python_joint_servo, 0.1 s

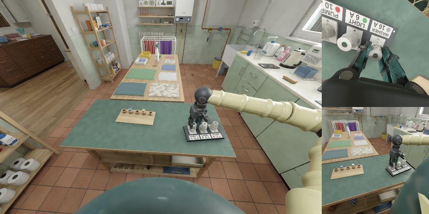R joints 88 55 91 127 -92 -90 -119, 582 -181 90, 0 0 -100, -20 98 0, 31. Torso joints 640. Camera 133 4 644, 73 5 -68, 6 -100 0
arm.servo_j([1.531, 0.957, 1.581, 2.213, -1.602, -1.568, -2.085])
arm.gripper.move(0.031)
torso.move(0.640)

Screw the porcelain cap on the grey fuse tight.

arm.servo_j([1.514, 0.957, 1.594, 2.215, -1.610, -1.572, -1.748])
arm.gripper.move(0.026)
torso.move(0.642)
